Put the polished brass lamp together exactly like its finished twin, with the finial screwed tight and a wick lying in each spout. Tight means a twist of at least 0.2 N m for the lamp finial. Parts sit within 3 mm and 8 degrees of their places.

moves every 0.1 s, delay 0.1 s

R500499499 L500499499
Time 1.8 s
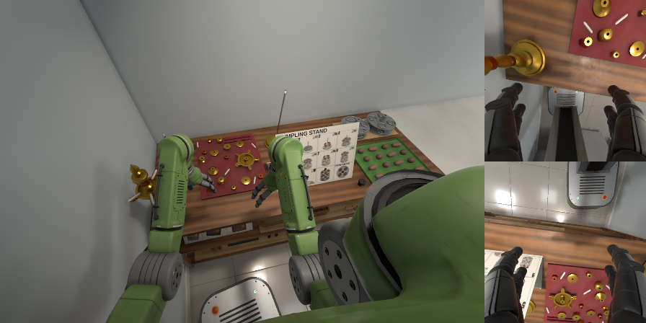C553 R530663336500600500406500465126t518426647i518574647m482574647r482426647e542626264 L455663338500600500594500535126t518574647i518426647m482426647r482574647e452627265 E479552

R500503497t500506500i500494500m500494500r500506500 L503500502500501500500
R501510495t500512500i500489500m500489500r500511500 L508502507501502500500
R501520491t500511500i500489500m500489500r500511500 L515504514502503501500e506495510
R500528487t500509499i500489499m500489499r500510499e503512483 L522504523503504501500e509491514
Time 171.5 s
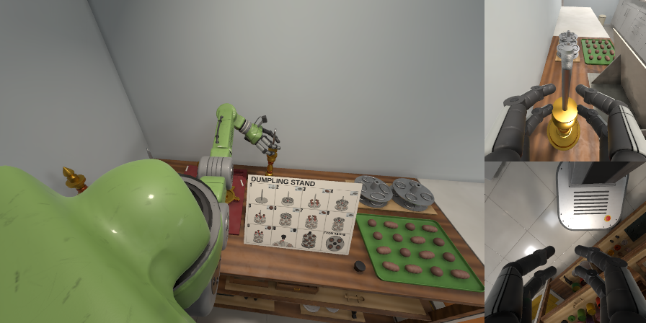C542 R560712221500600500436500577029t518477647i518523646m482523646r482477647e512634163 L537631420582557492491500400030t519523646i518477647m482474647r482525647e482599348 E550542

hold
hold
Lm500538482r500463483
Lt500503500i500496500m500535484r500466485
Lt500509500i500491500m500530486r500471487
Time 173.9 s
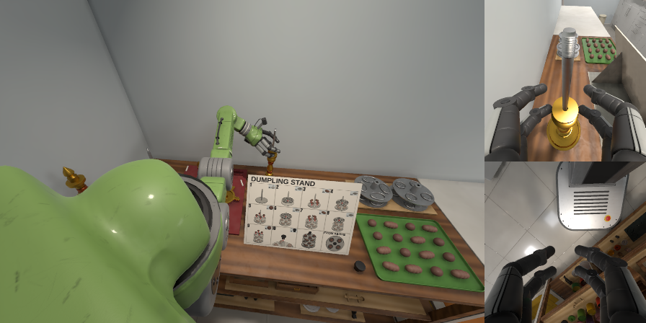C542 R560712221500600500436500577029t518477647i518523646m482523646r482477647e512634163 L537632420581557492491500400055t519535646i518464647m482471646r482530646e482600348 E550542

Lr500505500
L499498498
L494495499m500498500e497501500
L487491499r500501500e494499500
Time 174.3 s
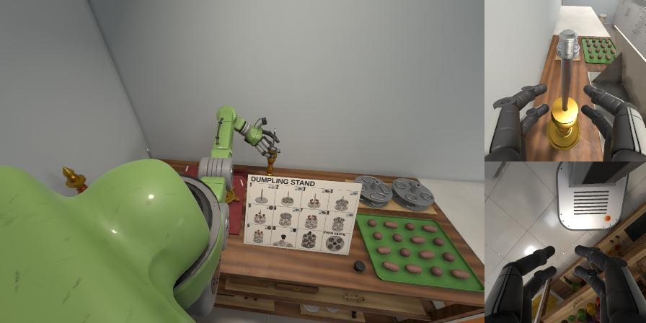C542 R559712221500600500436500577029t518477647i518523646m482523646r482477647e512634163 L537632420581557492491500400055t519535646i518464647m482465647r482535647e482600348 E550542

L478487499500498500500e489499498
L469487498500494500500e485506493
L461496494500486501500
L456508490500478502500
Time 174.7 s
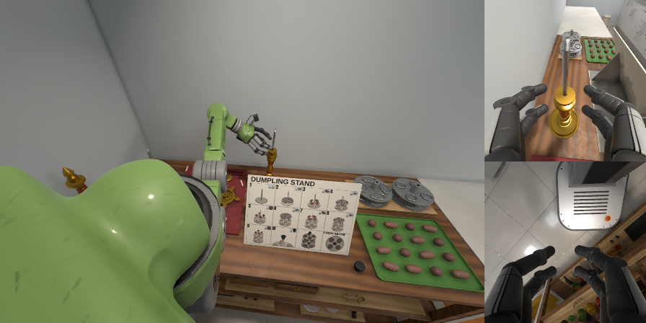C542 R559712221500600500436500577029t518477647i518523646m482523646r482477647e511634163 L527628420582558498497500400055t519535646i518464647m482465647r482536647e478601346 E550542

L454519486499473503500
L455526485499470503500
L458533485499469502500
L461538484499469501500
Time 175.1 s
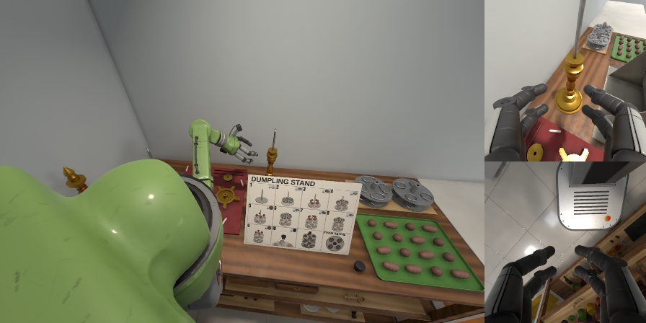C542 R560712222500600500436500577029t518477647i518523646m482523646r482477647e512634164 L508637416573561529537500407055t519536646i518464647m482464647r482536647e472618328 E550542

L465542482500470501500
L468544480501472500500
L470544477501475499500
L472542475502478498500
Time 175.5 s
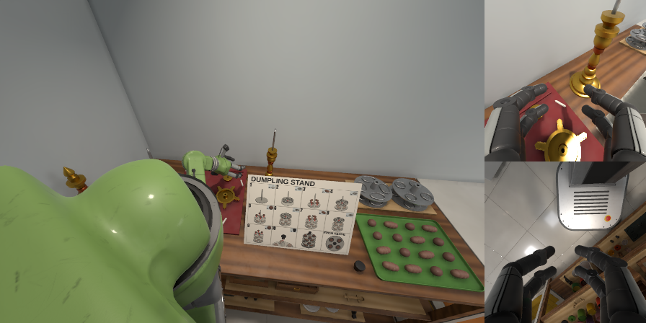C542 R560712222500600500436500577029t518477647i518523646m482523646r482477647e512634164 L492655410555561557572500431056t519536646i518464647m482464647r482536647e473633304 E550542

L476538476503481499500
L481531480503485499500
L487523485502490499500
L492516490501494499500
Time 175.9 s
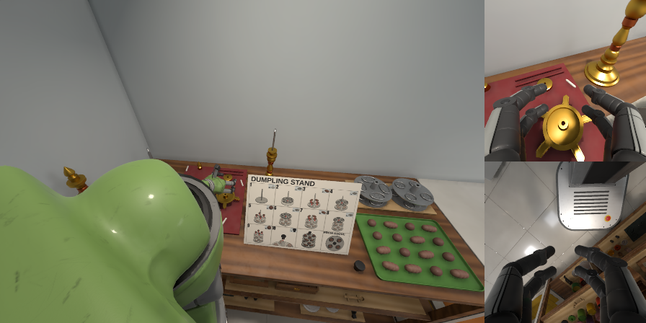C542 R560712222500600500436500577029t518477647i518523646m482523646r482477647e512634164 L482669402540558571587500450056t519536646i518464647m482464647r482536647e476640285 E550542

L497509495
hold
hold
hold
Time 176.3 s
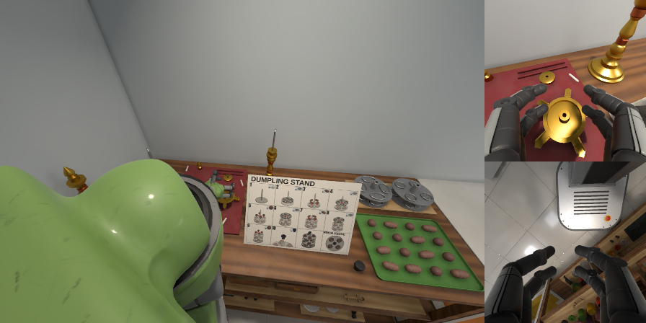C542 R560712222500600500436500577029t518477647i518523646m482523646r482477647e512634164 L481672400538557572588500453056t519536646i518464647m482464647r482536647e477641280 E550542

hold
hold
L500500500
L501500501
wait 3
Lt500495500i500506500m500506500r500494500
Lt500489500i500511500m500511500r500489500
